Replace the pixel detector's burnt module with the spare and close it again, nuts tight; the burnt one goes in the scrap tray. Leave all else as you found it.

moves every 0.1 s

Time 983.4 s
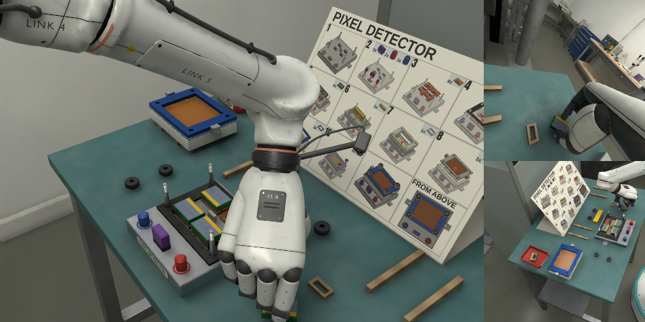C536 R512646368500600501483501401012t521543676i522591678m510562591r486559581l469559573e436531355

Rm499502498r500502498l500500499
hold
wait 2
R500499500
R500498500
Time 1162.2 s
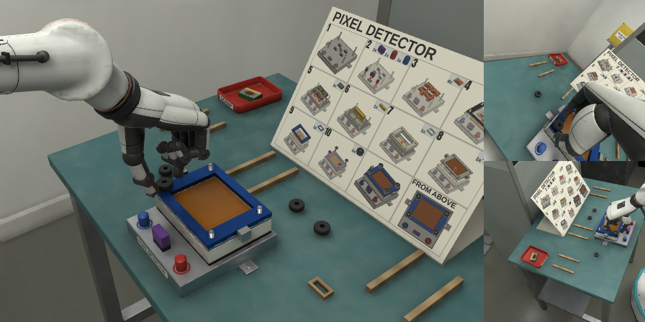C536 R467626416500600497558502582021t521537676i521596678m509562605r486557594l470556585e383544313

R500499500501482501500
R500499500501482501500
R501500500501482501500
R501500500501482501500
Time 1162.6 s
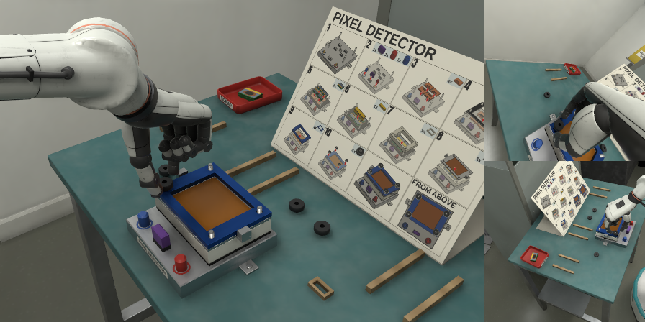C536 R467626416501600498533502595021t521537676i521596678m509562605r486557594l470556585e384542318

R500501500501481501500
R500500500500481501500
R500500500500482501500
R500500499500482501500
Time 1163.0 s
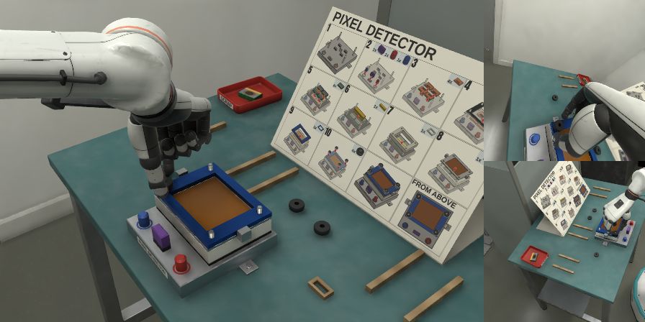C536 R467626417501600499504501600021t521537676i521596678m509562605r486557594l470556585e389541324

R500500499500482501500
R500500501500482501500
R500500501500481501500
R500500500500482502500
